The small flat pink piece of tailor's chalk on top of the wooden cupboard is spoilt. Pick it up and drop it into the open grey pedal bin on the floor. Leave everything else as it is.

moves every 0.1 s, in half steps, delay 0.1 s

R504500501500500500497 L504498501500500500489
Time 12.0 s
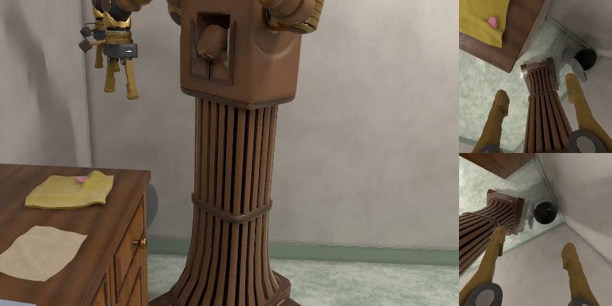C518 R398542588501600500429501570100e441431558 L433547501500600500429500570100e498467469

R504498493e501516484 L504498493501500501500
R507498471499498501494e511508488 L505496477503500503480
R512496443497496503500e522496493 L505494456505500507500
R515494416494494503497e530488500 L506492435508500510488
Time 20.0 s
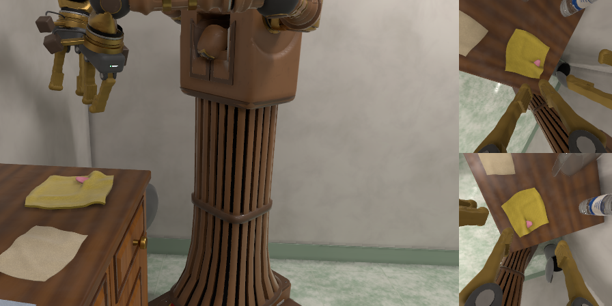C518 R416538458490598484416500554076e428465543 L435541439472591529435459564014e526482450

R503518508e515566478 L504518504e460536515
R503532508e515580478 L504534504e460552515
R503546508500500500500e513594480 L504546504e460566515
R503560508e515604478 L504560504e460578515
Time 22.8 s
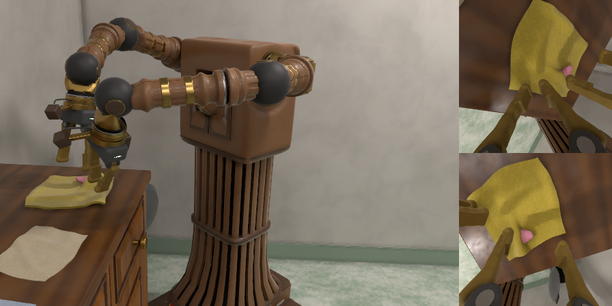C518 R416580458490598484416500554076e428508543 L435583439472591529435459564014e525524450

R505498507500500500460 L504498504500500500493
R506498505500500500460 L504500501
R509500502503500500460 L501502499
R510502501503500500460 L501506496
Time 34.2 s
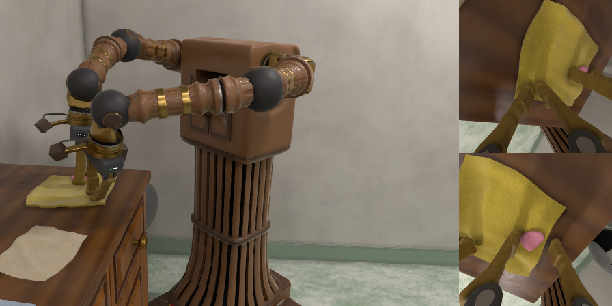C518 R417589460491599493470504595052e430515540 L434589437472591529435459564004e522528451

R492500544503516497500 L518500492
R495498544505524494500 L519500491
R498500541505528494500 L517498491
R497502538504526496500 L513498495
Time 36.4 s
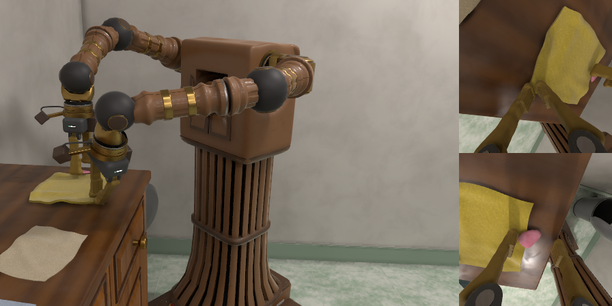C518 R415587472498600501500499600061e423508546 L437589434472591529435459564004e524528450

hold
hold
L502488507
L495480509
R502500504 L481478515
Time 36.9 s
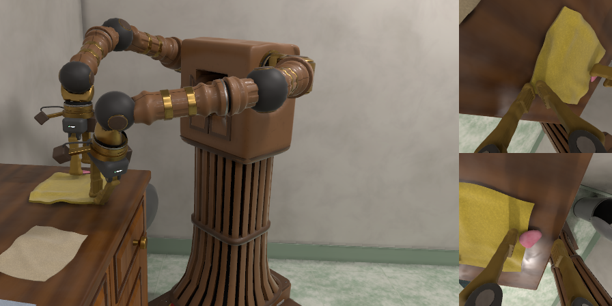C518 R415587472498600501500499600061e423508546 L437588434472591529435459564004e524528450

L468482520
R502504504 L457492526
R503506506 L453500528
R503508506 L460510526
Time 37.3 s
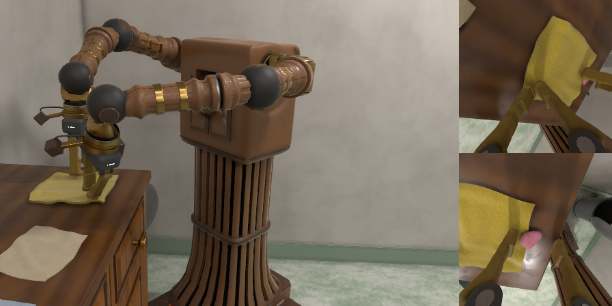C518 R415587471498600501500499600061e423509546 L432586436472591529435459564004e519527452

L473514521
R503502508 L488516516
R505500513 L499512510
R504500517 L507506504
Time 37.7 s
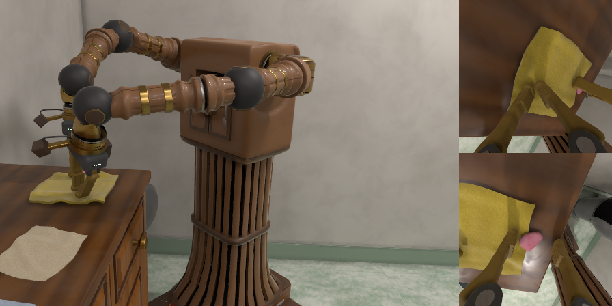C518 R415589471498600501500499600061e423510545 L426588438472591529435459564004e513529456

R502498521 L511502497500502500500
R502498524 L515500492
R502498524e490526499 L518500486
R502498521 L519500488
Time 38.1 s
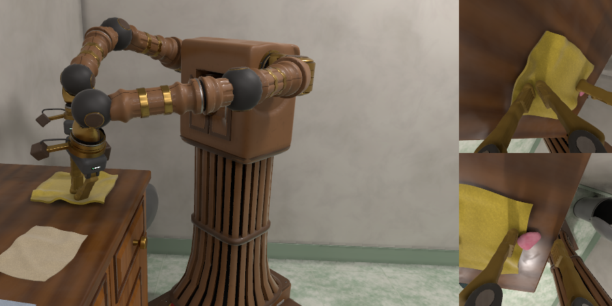C518 R415589473498600501500499600061e422508547 L426589437472591530435459564004e511529456

R502498515500502500500 L519500491
R500494506500508500500 L518496498
R501490499500518500500 L516490504
R502482491500530500500 L513478509
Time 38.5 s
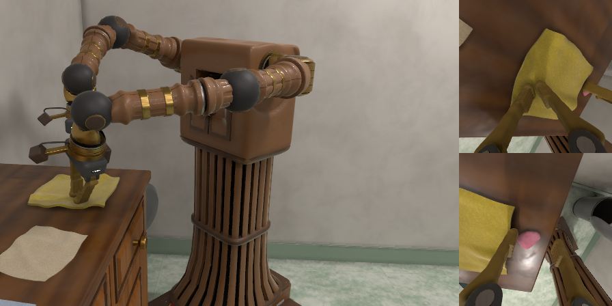C518 R415588475498600501502499600061e420507549 L427589433472591530435459564004e511530457

R504480490500538500500 L510468512
R504482493500530500500 L509470517
L509480517
hold
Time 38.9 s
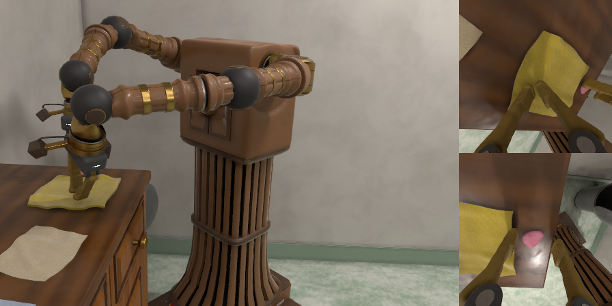C518 R415586473499600501518499598061e422507547 L428585432472591529435459564004e511528457

hold
hold
R504498504500512500500 L518476516499502499516
R507498504501524499500 L529452510496502496532
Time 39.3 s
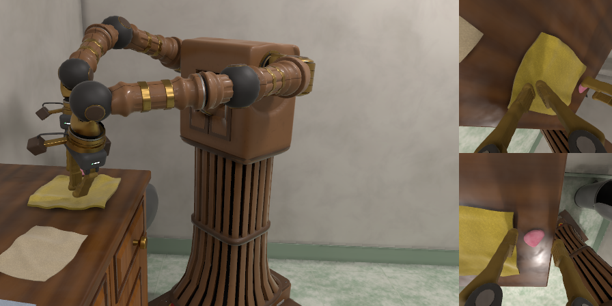C518 R415585473499600502521499598061e423507547 L427584432472591530435459564004e510528457

R507498504501534499500 L552428499488500489500
R507500504501538499500 L575418498482500484532
R507500504501538499500 L596422499476502478500
R507500504501538499500 L610432501473502476520
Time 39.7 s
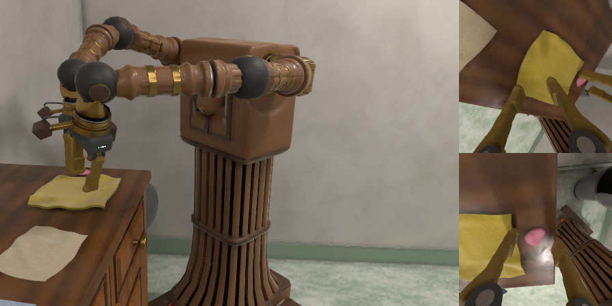C518 R415586472500600503536498593061e424507546 L433575430475594525433465565048e516521454

R507498504501532499500 L620446499475502474500
R507496504501526499500 L624456492475500474522
R506498505501516499500 L620466490476500476500
L609472491479500478522
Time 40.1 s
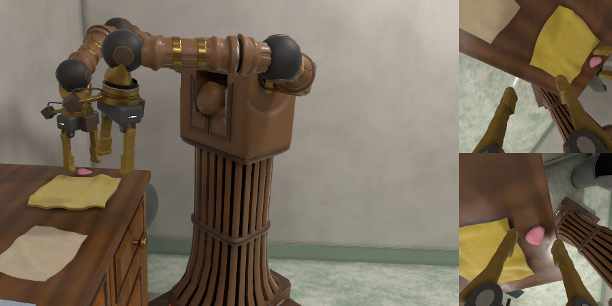C518 R416586472502600504553496585061e425508545 L450566429487599511430483569078e532512450

L586480495484500482500
L565486497488500486500
L540492501
hold
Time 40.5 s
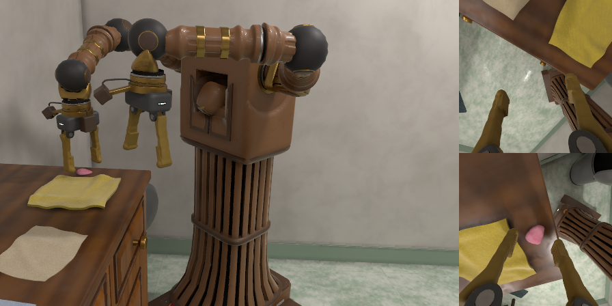C518 R416586472503600504556495583061e425509545 L465562427497600501429497570100e542507449

L510498504500500497500
hold
hold
R503498508499500501478
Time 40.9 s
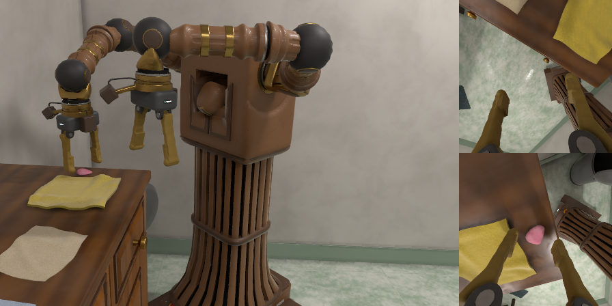C518 R416586472503600504556495583061e425509545 L467562427499600500429500570100e544507449

R502500507
R500504508
R500508508
R502510507
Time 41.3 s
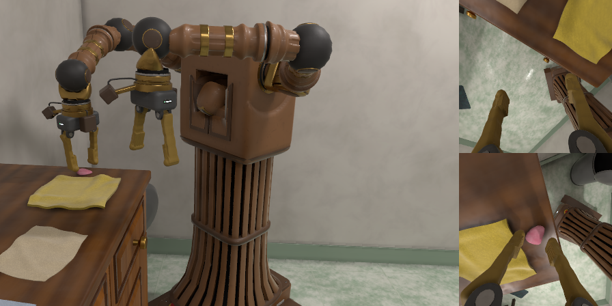C518 R416586472502600504556496583039e425508545 L467562427499600500429500570100e544507449

R503512506497498500500
R505512507
R505514507
R503514508500500500500
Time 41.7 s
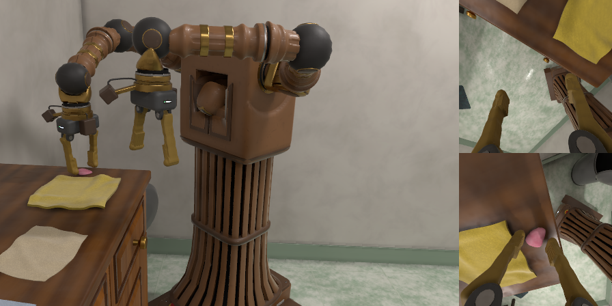C518 R416588472502600503555496583039e425509545 L467562427499600500429500570100e543507449

R503514508
R503514508
R503498508
hold
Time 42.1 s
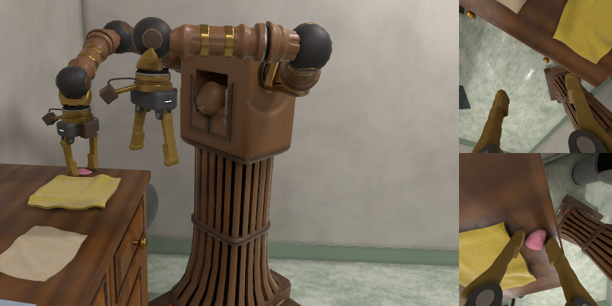C518 R416590472502600502555497583039e425510545 L467562427499600500429500570100e543507449

L503500503
hold
hold
hold
R503502506500500500496
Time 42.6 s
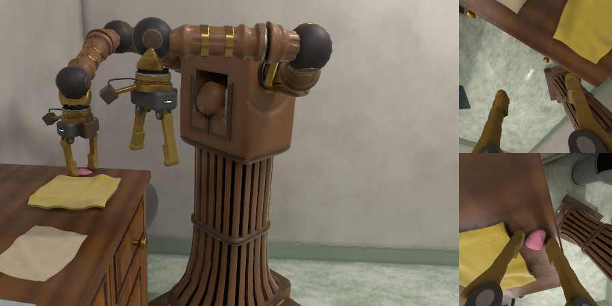C518 R416590472502600503555496583039e425510545 L467562427499600500429500570100e544507449

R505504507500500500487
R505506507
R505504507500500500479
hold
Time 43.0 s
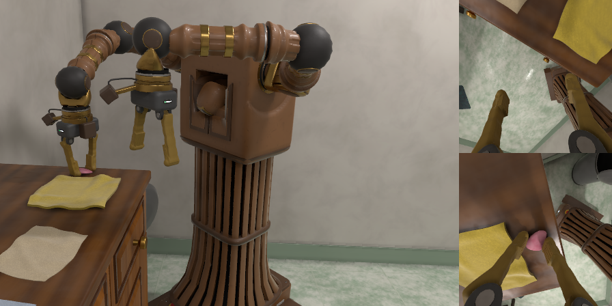C518 R416590472503600503555496583027e425510544 L467562427499600500429500570100e544507449

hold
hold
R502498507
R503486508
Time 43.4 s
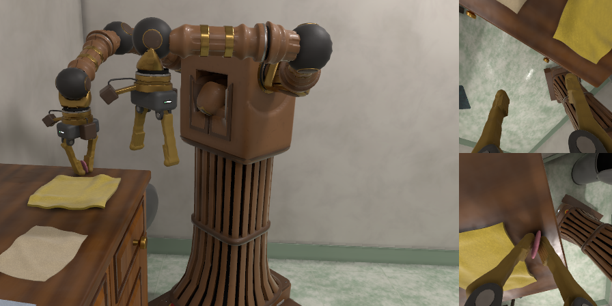C518 R416590472503600503555496583006e425511544 L467562427499600500429500570100e544507449

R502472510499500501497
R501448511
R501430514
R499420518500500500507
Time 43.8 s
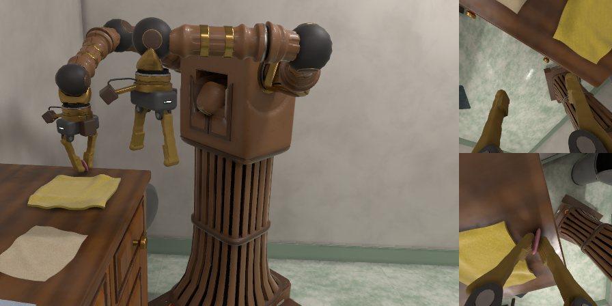C518 R416587472502600503555496583006e425508545 L467562427499600500429500570100e544507449

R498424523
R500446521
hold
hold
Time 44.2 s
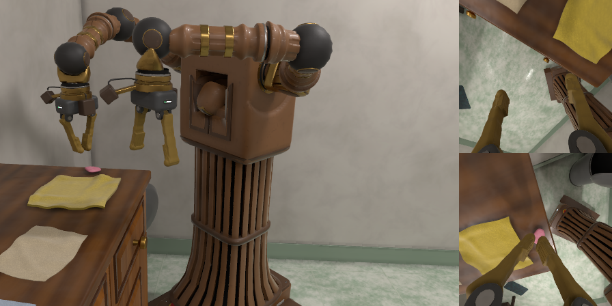C518 R415576474503600502555497583003e424500548 L467562427499600500429500570100e544507449

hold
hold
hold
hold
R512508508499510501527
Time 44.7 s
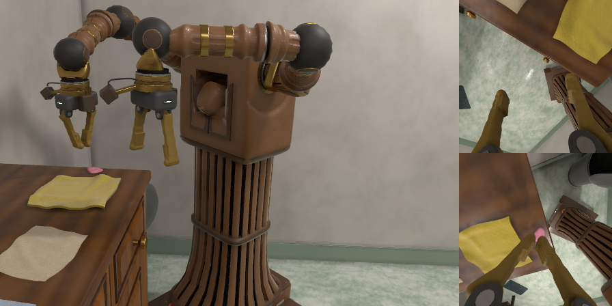C518 R415574475503600503555496583003e424500549 L467562427499600500429500570100e544507449

R520518510501520501540
R532532513501532501540e505538480
R536542511501540501538
R533546511500542500500
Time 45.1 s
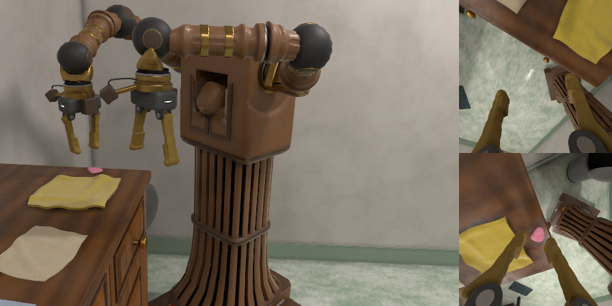C518 R417577475502600503562496578044e425499549 L467562427499600500429500570100e544507449

R526544510500536500500
R517538508500526500500
R510530507
R506518505
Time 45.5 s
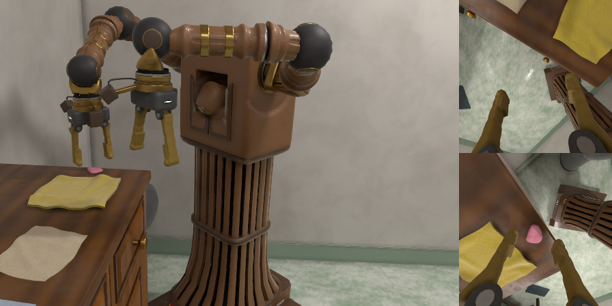C518 R421584476503600503577496564062e425501548 L467562427499600500429500570100e544507449

R503508506499502501500
hold
hold
hold
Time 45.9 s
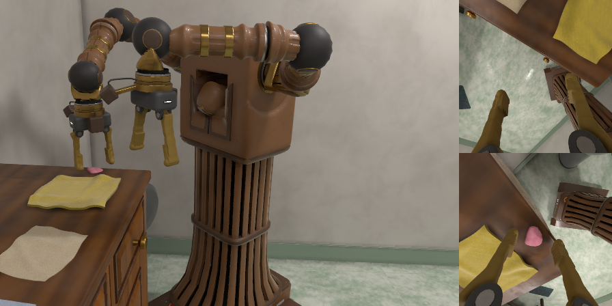C518 R422587476503600503578496562062e425501547 L467562427499600500429500570100e544507449

R503498506500500500479
R503502503
R504506501499500499500
R506510500
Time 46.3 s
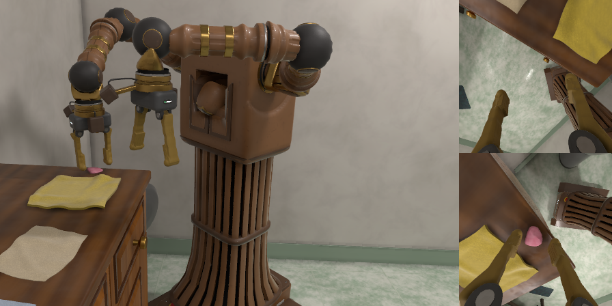C518 R422587476503600503578496562042e425501547 L467562427499600500429500570100e544507449

R504512501
R503514503
R503514503
R503514503
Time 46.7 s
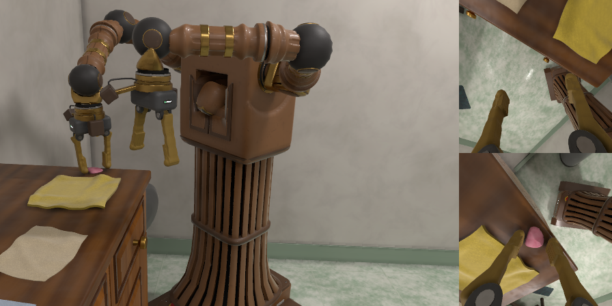C518 R422589476504600502578496562041e425503547 L467562427499600500429500570100e544507449

R502514504
R503498506
hold
hold
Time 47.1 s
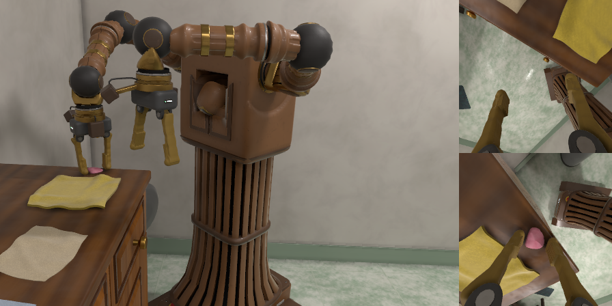C518 R422590475503600502578497562041e426503546 L467562427499600500429500570100e544507449

hold
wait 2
R502502504500500500495
R502506504
hold
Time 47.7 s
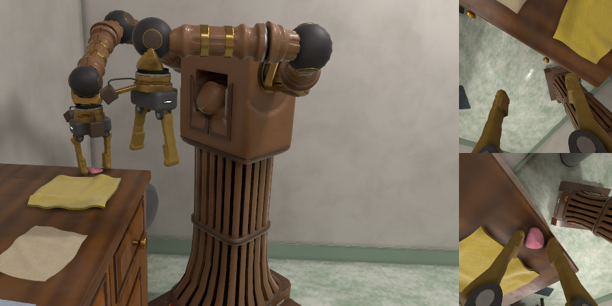C518 R422590475503600502578496562037e426503546 L467562427499600500429500570100e544507449

R504506504500500500491
hold
R507504507
hold
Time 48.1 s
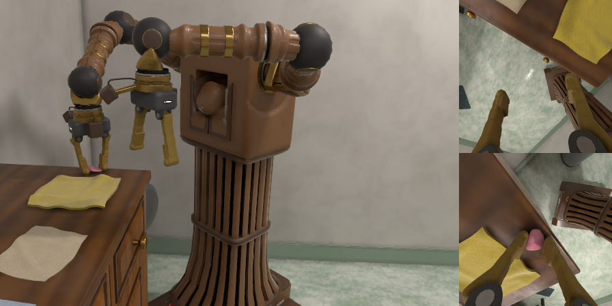C518 R421590475503600502578497562027e426503546 L467562427499600500429500570100e544507449

hold
hold
R507504507501500499490
hold
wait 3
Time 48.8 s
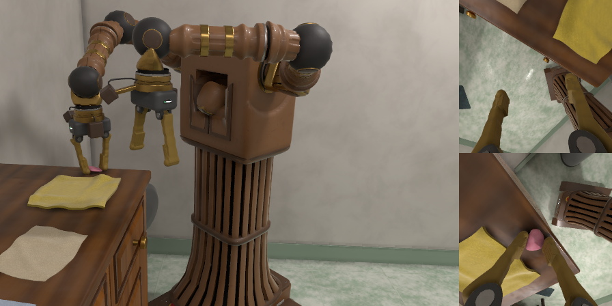C518 R421590475503600502579497562027e426503546 L467562427499600500429500570100e544507449

hold
hold
R503502506
R503502506500500500491
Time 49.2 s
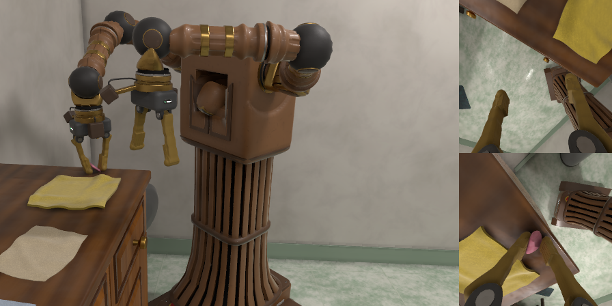C518 R422590475503600502578496562018e426503546 L467562427499600500429500570100e544507449

hold
hold
hold
R503500506500500500497
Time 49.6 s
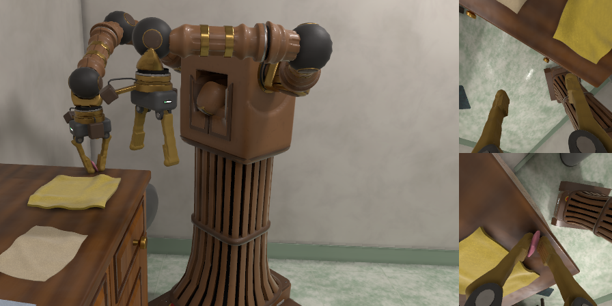C518 R422590475503600502578496562008e426504546 L467562427499600500429500570100e544507449

hold
hold
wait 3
R502486504
R502472507
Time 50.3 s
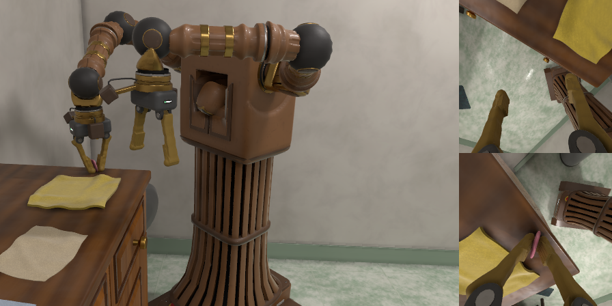C518 R422590475504600502578496562005e426504546 L467562427499600500429500570100e544507449

R502450507
R501434511
R501426517
R501430523
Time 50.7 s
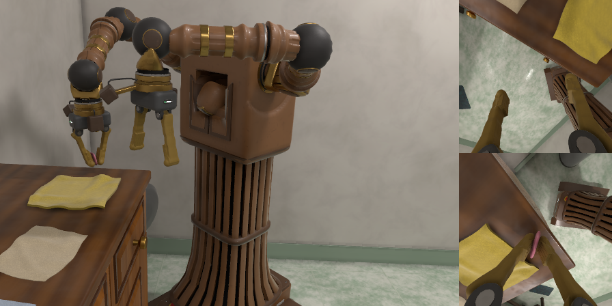C518 R422585476503600502578496562005e426500548 L467562427499600500429500570100e544507449

R501450520
hold
hold
hold
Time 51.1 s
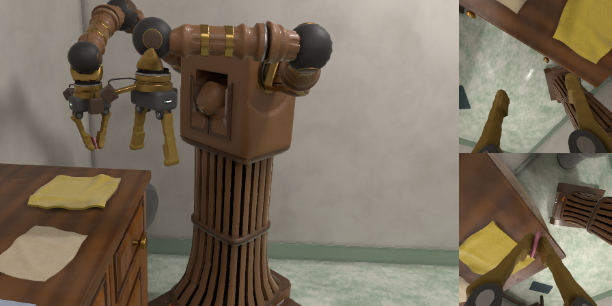C518 R421576478503600502578496562005e426494551 L467562427499600500429500570100e544507449

hold
R494496530e479520502
R484496559e463502526
R473502595500498500500e449484553
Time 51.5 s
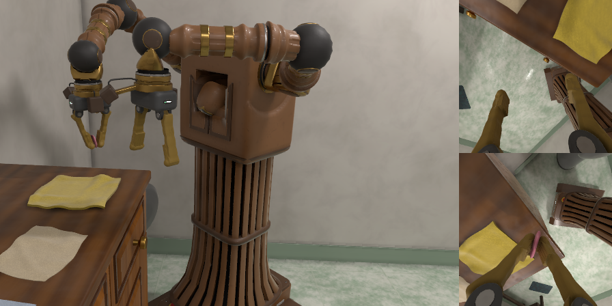C518 R421576480503600502578496562005e426493551 L467562427499600500429500570100e544507449

R464508619499494501500e442478569
R462516633500490500500e440478581
R460520639500488500500e439484585
R461528643500486500500e442492585
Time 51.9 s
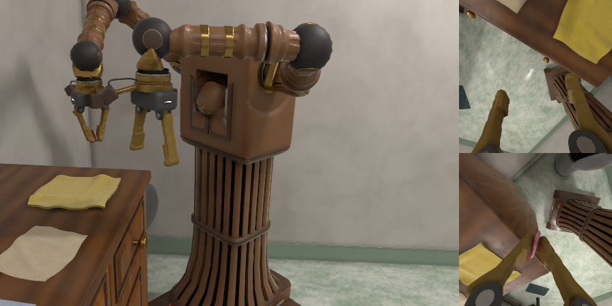C518 R415577498503600502576497564005e418486564 L467562427499600500429500570100e544507449

R463534645500486500500e444500585
R464540646500484500500e449506583
R465542645500484500500e451512580
R464548643501486501500e454518577
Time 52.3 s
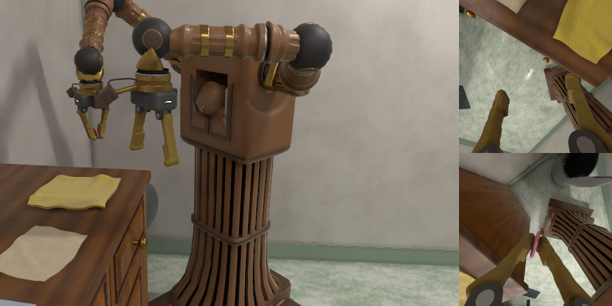C518 R408583520503600501571497570005e410481581 L467562427499600500429500570100e544507449

R464552640501486501500e457524574
R464556638501486501500e458530573
R465558636500484500500e461534570
R465562633499484501500e462538565
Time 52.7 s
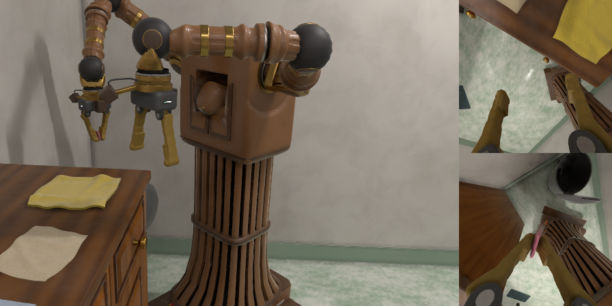C518 R402591542502600501565498576005e404481596 L467562427499600500429500570100e544507449

R465566630499486501500e463544561
R468572627500486503500e466548555
R469576626501486501500
R473582624501484501500
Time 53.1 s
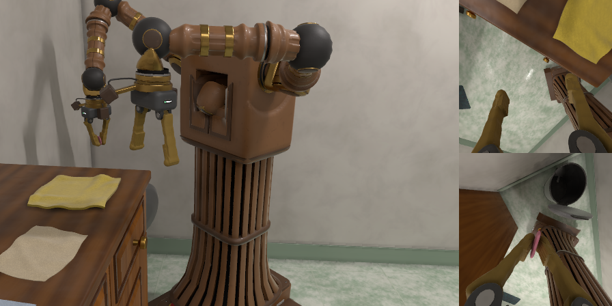C518 R396602562502600500559499581005e400485609 L467562427499600500429500570100e544507449

R476588621501484501500e466562534
R478594618501486501500e465570530
R480600614500486503500e465578530
R480604611500486503500e466586528
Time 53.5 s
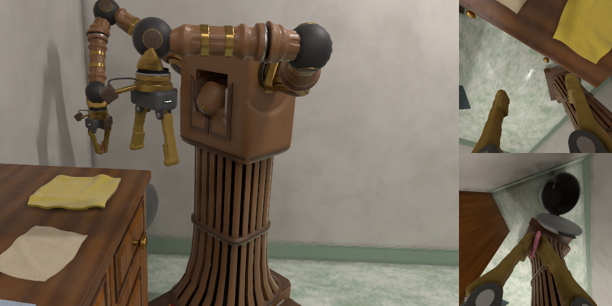C518 R392616580502600501552498586005e396492617 L467562427499600500429500570100e544507449

R481608610500486503500
R482610606499486501500
R485614600499486501500
R486618593499484501500
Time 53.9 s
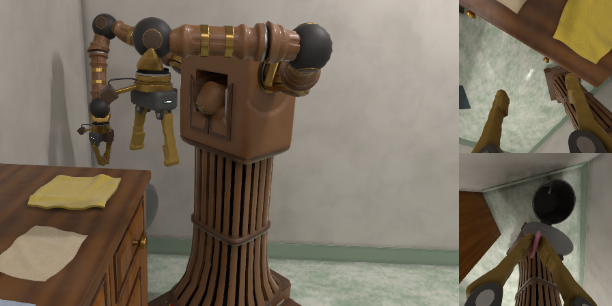C518 R388632595502600501546499589005e392505625 L467562427499600500429500570100e544507449

R487620588500484503500
R490624583500486503500
R493630575499486501500
R497634568499486501500
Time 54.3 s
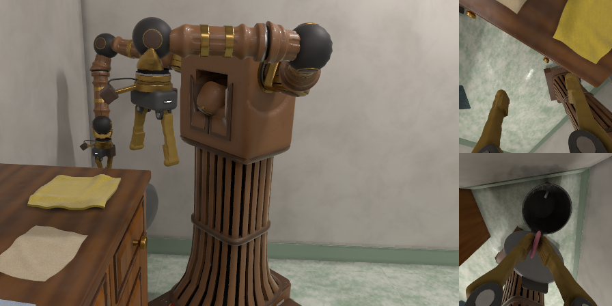C518 R385654610501600500537499593005e390523631 L467562427499600500429500570100e544507449

R501638561499484501500
R504638552497486500500
R505640542497486500500
R507642534497490500500e528654398
